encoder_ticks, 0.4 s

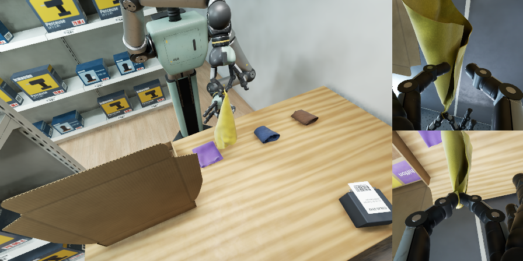R joints 142 -3 -118 80 -72 36 93, 578 22 403, 33 -9 -94, 25 97 0, 0, tips 0 -7 145, 23 78 145, 0 6 148, -23 78 145. L joints 21 31 -77 128 69 -29 -91, 534 54 202, 98 -20 0, 20 98 0, 20, tips 0 20 144, 23 -102 130, 0 -18 146, -23 -102 130. Torso joints 734. Base. Camera 1082 -229 805, -65 15 -74, 35 93 -12
3665,2011,707,2960,1225,2462,3110,0,0,-7,145,23,78,145,0,6,148,-23,78,145,2285,2402,1172,3507,2836,1714,1016,20,0,20,144,23,-102,130,0,-18,146,-23,-102,130,734,0,0,2048

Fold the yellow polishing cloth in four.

3666,2011,707,2960,1225,2462,3111,0,0,6,140,23,78,145,0,-13,138,-23,78,145,2308,2406,1188,3479,2801,1692,1061,21,0,20,145,23,-103,129,0,-19,147,-23,-103,129,734,0,0,2048
